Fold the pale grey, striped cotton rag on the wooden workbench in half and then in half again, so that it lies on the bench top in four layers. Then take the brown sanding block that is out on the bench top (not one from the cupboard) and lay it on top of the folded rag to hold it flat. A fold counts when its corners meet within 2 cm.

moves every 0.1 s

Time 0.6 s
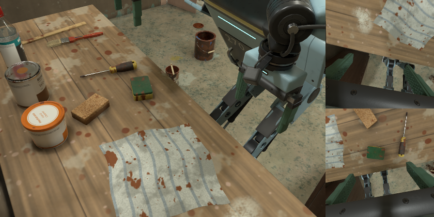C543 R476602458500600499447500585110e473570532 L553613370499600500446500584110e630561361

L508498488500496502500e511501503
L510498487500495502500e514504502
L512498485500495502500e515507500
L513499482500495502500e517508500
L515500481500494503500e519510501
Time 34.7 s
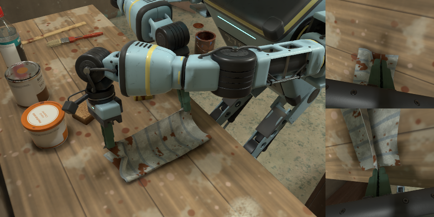C543 R520652414521593470448537577002e471599498 L468652381510595472447529579002e540599388

R516473477497500498500 L517473476503498496500
R517475475497500497500e512489480 L518475474503498497500e511485486
R518479473497500497500 L520480472504499498500e514486481
R519483471496500498500 L521484471504499499500
R519492473497501498500 L520492472504500500500
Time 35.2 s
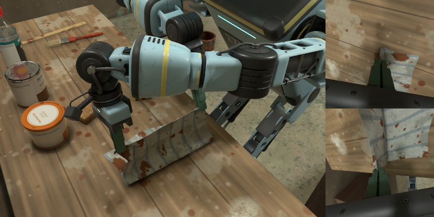C543 R528641402524591465449542575002e478594487 L477640368515596477446527580002e547593378

R517498475497501498500 L519498473503500501500
R515502478 L517504476502500502500
R512505483 L513506481
R500504499 L501505498500500499500
R487502517501500501500 L488502516498500498500
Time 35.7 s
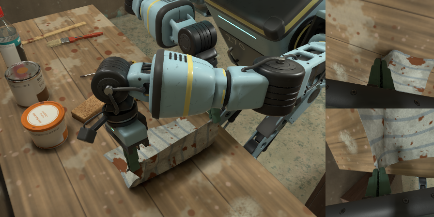C543 R536641391526589462451546574002e484596480 L485641356513597482446523581002e554594369

R480503528502500501500 L481503527497500498500
R482506528503500502500 L481506527497500499500e480500524
R484512526503500502500e486500520 L483512525497500499500
R483517525503500502500 L483516525496501500500
R483520524503500502500 L482520524496501501500
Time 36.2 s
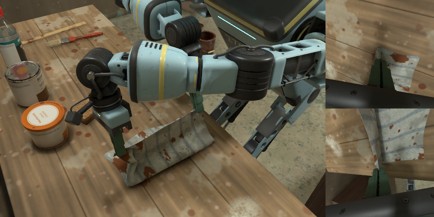C543 R526645405523591466449541576002e475596491 L475646371515596476446529579002e544595381

R486523522504500502500 L484524522497501502500
R487523520503500502500 L485524520497502503500
R488523519503500502500 L486524520498502504500
R490519516 L488520517498502504500
R492514511502500501500 L492515512499501503500
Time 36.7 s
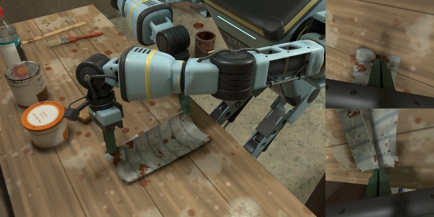C543 R519657416520594471448535578002e470601499 L468658382510595471447530579002e539602388

R496507506 L496507506
hold
hold
L500500500
R500499499 L500499499
R503493495499500499500 L503493495500500499500
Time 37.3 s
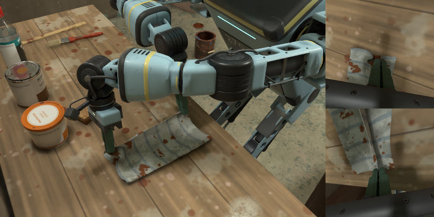C543 R518659417519594472448534578002e470602500 L467660383509595471447529579002e538603389

R507486490 L506484490500500498500
R511478484498499499500 L511476485501499497500
R514473479497499498500e510486484 L514471481502498497500
R515471476497500498500 L516470477503498497500
R517473475496500498500 L517473476503499497500
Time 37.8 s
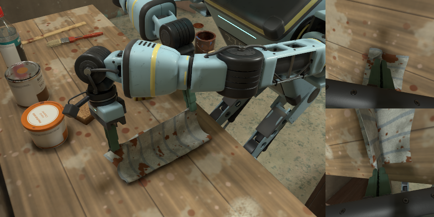C543 R523647408522592468448539576002e474597493 L472647375513595473447530579002e542597384

R519477473496500497500 L519477473503499498500
R519482471496500497500 L520482471504499500500
R519490472497500498500 L520490471504500501500e523492475
R518497474497500498500 L519498473503500502500e521494476
R516503477497500498500 L517504476502500501500
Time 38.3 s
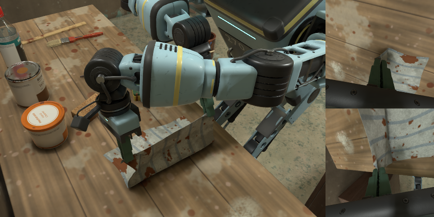C543 R534640393526589463450545574002e482596482 L482639360513597479446524580002e552592372

R512505482497501499500 L513507481
R502504497499501500500 L502506496
R491502512502500501500 L492503512498500499500
R484504523503500502500e487495517 L484504524497500498500
R483509526503500502500 L482509526497500498500
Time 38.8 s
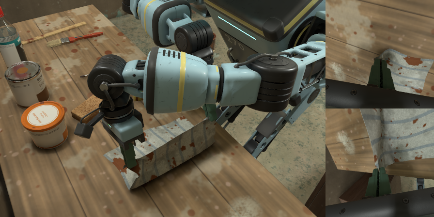C543 R533642394525589463450545574002e482596482 L482642360514597479446526580002e552594372

R483516525503500502500 L482516524497500499500
R484522524504500502500 L483521523497500499500
R485524523503500502500 L484524523497501500500
R485525522503500502500 L485524522497501501500
R486524520503500502500 L486524520497501502500
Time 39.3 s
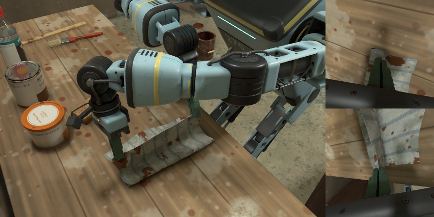C543 R524653407522592468448539576002e474600492 L473653373515595473447531579002e542600383

R487523519503500502500 L486523519497502503500
R489519516503500501500 L488519516498502503500e495506510
R492515513503500501500 L492515512499501503500
R496508507 L495507506
hold
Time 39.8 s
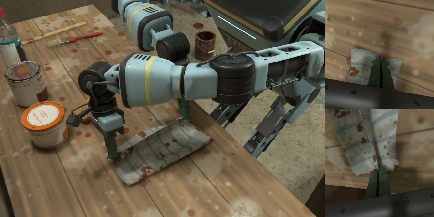C543 R519662415519594472448534578002e471603497 L468662381510595470447531579002e539604387

L500500500
hold
hold
R502491496499500500500 L503491495500500499500
R505482492498500499500 L506482491501499498500
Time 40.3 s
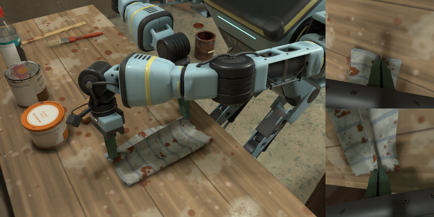C543 R520661414520594471448535578002e471603497 L469661380511595470447531579002e539604387

R508473488498500499500e505487493 L510473486502499497500
R511468484497500498500e508484489 L513469483502499497500
R513468480497500498500e509485487 L515468480502499497500
R515470477496500498500 L516470478503499498500
R518476474496500497500 L518476475504499500500
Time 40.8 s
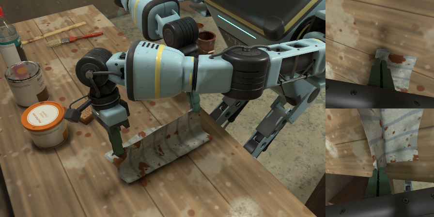C543 R526645405522592466449540576002e476596491 L475645370516595474447530579002e544596381

R519481471496500497500 L519481473504499501500
R519489472496500498500 L520489472504500501500
R517497475497500498500 L518499474503500501500
R515503478497500498500 L516506476502500501500
R511506483 L514509481e515500485
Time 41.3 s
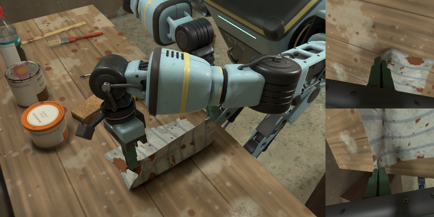C543 R535640391527588461450547573002e484596480 L485641356513597480446524581002e555594368

R501505498500501500500 L503506496
R491502514502501501500 L491502513498500499500
R483504524503500502500e487494517 L483504524497500498500
R482511526503499502500 L482510525497500498500
R483518525503500502500 L483518523497500499500
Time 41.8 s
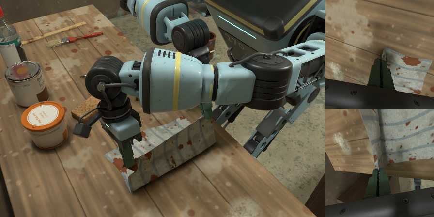C543 R532643396525590463450544574002e480596484 L482644360515596478446527580002e550595373

R484522524503500502500 L484523523497500499500
R485523523503500502500 L484524522497501499500
R485525523503500502500 L485525522497501500500
R486525521503500502500 L486524520497501502500
R487523519503500502500 L487522518497501503500
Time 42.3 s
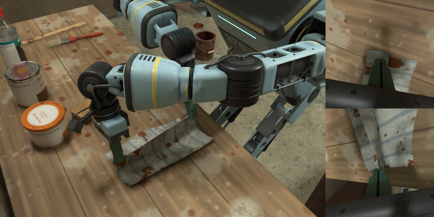C543 R523655408521592468448538576002e473601494 L474656373516595473447531579002e542602383

R490520516503500501500 L489518515498501502500
R492515513502500501500 L491514512499501502500
R496508507 L495508506
hold
R500500500501500500500
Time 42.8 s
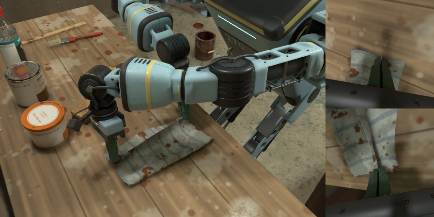C543 R519663415519594471447535578002e471604498 L469664379512595470447532579002e539606387

hold
hold
hold
R499503502 L497502506499501501500
R498506504 L493504512499501503500
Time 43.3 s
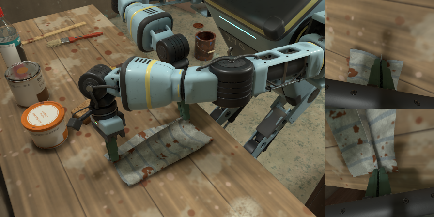C543 R519664415519594472447534578002e471604498 L469664381511595470447531579002e539606387

R497508507 L490506516500502504500e495499507
R496508507 L489505516500502504500e495499508
R497507506e497500506 L490504515500501503500
R498506505500500500515 L492504512500501503515
R498500503 L495500507
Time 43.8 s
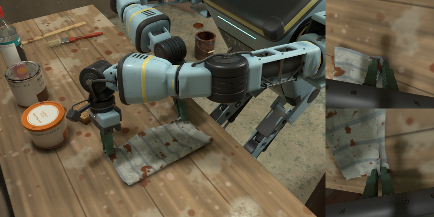C543 R517667418519594471447535578015e469605501 L464667388505595470447528580017e537606391

R499498502 L498498503
R498497503502500501500 L497498504501500501500
R495499507504500503500 L495499507503500502500
R493499510505500504500 L494499510505500503500
R492497512505500504500 L492497512506500504500
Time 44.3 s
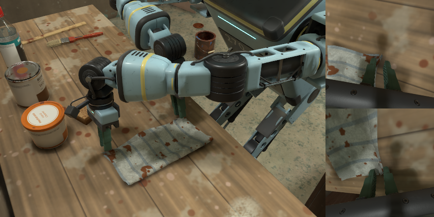C543 R515666422515596477446528580017e469603502 L461666392501597475446522581017e537606392

R491493513506500504500 L491494513506500504500
R490488515507500504500 L490489515506500505500
R489483514507500504500 L490483514506500505500
R491481513506500504500 L491480513506500504500
R493482509504500503500 L493483510505500503500
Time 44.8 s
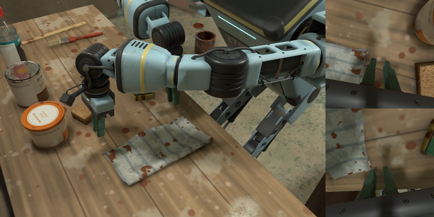C543 R510658429508599488445515582017e469596504 L457658399494599486445509583017e536604393

R496487506503500502500 L496488506503500502500
R498494503 L498493503
hold
hold
hold
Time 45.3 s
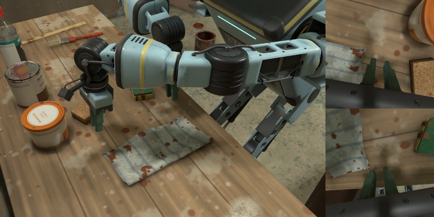C543 R509656431507599490445513582017e470593505 L456655400492599487445507583017e536603394

R494496506500499501506 L508499497500505499503
R486491513501497501518 L519497495500511498506
R477485520501495502500e494491525 L531494494501518497500e522488461
R470482525502493502514e494490530 L540494495501524495503
R465480527502492502500e494492534 L548494497501529494500
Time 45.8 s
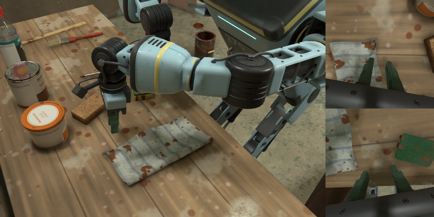C543 R498649440505600492437509577049e467590514 L470653398493599489473509596026e545599379

R462480526502492502514e495495533 L552495500502532494503
R461482523503492502500e497495528 L553496504502533495500
R460484519503493502513 L552498508502533495500
R460485515502493502500 L552500512502534495500
R461487512502493502512 L552502515502534495503
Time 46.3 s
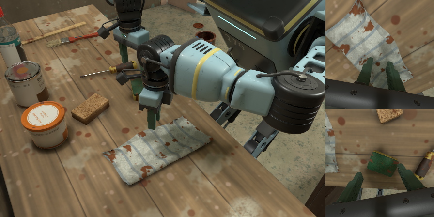C543 R477639451503600496427505568082e466588529 L498651401495600495535507594032e563597361

R462489508502494502500 L550503518502533495500
R463490504502494502509 L548505520503532496500
R465492501502494502500 L545505521503530496500e517502489
R469494499502495502504e501498495 L541506521502527497500
R476496499502497501500e501497493 L531505518502521498500
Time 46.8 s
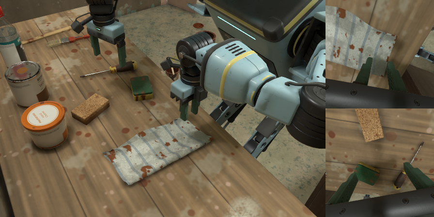C543 R458635453500600500420500560100e466589530 L522653411499600499579502562032e574599353

R483497499501498501500e501497496 L521503513502514498500
R492500500 L511502506501507499500
hold
hold
hold
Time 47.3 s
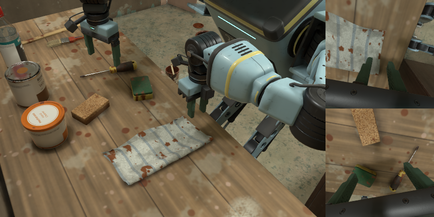C543 R455634452500600500419500559100e466588529 L526654413500600500584500554032e575600352

L500502500
L500509499
L501517499499500501500
L502523498498500502500
L501525498
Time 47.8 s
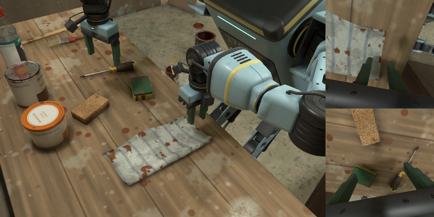C543 R455634452500600500419499559100e466588529 L527660412498600499584502554032e575603352

L501523498499500501500
L501518499499500502500
L501512499
L501506500
L500503500
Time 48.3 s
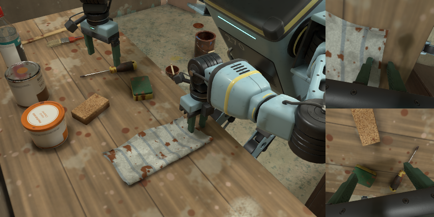C543 R455634452500600500419499559100e466588529 L527669412496600497584505554032e576608351

L500503500
L500503500
L500503500500500500494
L499503499
L498503498500500500494
L497503498
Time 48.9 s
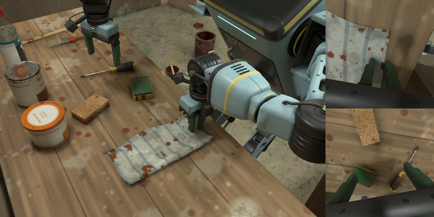C543 R455634453500600500419499559100e466588529 L526669411496600497584505554021e576608351

L498503498500500499492
L498502498
L498503499500500499496
L498503498
L498502498500500500496
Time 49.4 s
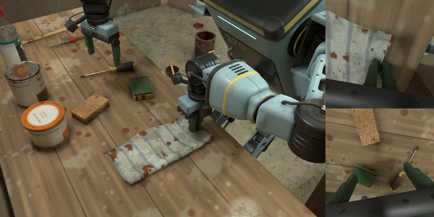C543 R456634453500600500419499559100e466588529 L525669411496600497584505554005e576608352

L497502498
L497503498500500500497
L498503498
L498503498
hold
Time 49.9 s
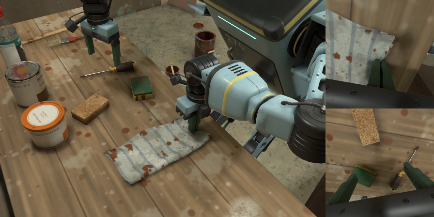C543 R455634453500600500419499559100e466588529 L524669410496600497584505554002e576608352

hold
hold
L505496503501500498500
L512488508502500497500
L517481511502500497500
R500500500 L520477513502500496500
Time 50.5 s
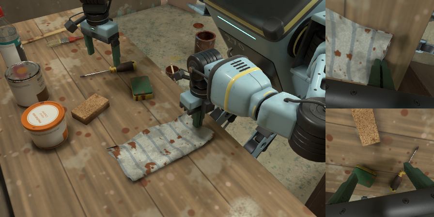C543 R455634452500600500419500559100e466588529 L528666412498600499584502554002e576606351

L521475514503500495500
L520474514504500495500
L513469509504500494500e501484501
L502467501504500494500e500483502
Re500499500 L486471492504500494500e498488503
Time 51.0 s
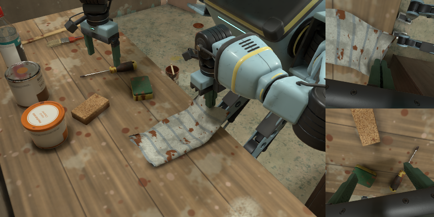C543 R455634452500600500419499559100e466588528 L536649417508600505584490554002e577599352

L475479484503500495500e494494504
L475489484502499496500e492500504
L480494487502500497500e494500503
L490498493
hold
